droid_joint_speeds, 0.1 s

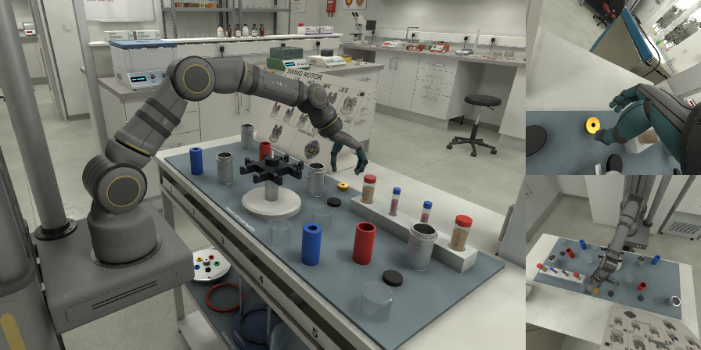R joints -4 37 -13 74 -22 43 51, 628 -100 73, -1 0 -100, 73 -68 -1, 46, tips 13 10 105, 17 68 105, 3 69 105. Torso joints 502. Base. Camera -64 -711 462, 51 75 -42, 83 -56 1

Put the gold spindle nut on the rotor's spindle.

[0.01, 0.00, 0.00, 0.02, 0.01, -0.03, 0.03, 0.42, 0.000, 0.000, 0.000, 0.000, 0.000, 0.000, 0.000, 0.000, 0.000, 0.000, 0.000, 0.000, 0.00]
